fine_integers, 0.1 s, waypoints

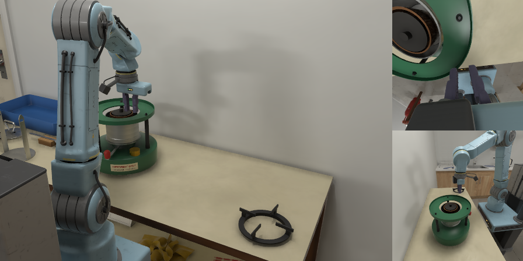R 439 135 240, 0 0 -100, 7 -100 0, 20. Camera -472 -569 668, 81 41 -41, 46 -89 1
43882,13462,24047,31377,1127,5,2000

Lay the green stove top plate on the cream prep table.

45231,18512,24375,31417,883,3,2000
